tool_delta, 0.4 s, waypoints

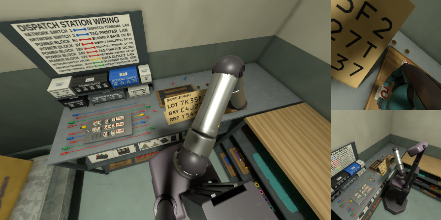R 401 725 508, -1 100 0, -19 0 98, 12, tips 15 28 124, 16 66 125, 6 44 72, -10 40 64, -21 39 58. Base. Camera 773, 0 83 56, 100 0 0

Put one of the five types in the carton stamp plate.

R553504386499499500488t501517495i502485495m500500496r500500496l501501496 B500500500
